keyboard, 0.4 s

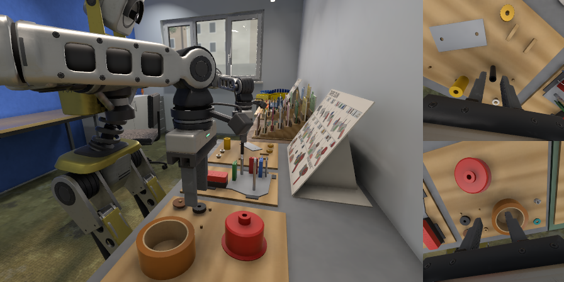R -31 200 341, 0 100 0, -29 0 -96, 44. L 124 254 842, 0 100 0, 5 0 -100, 28. Base. Camera 323, -1 30 95, 100 2 0

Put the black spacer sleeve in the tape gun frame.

L> f21 w1
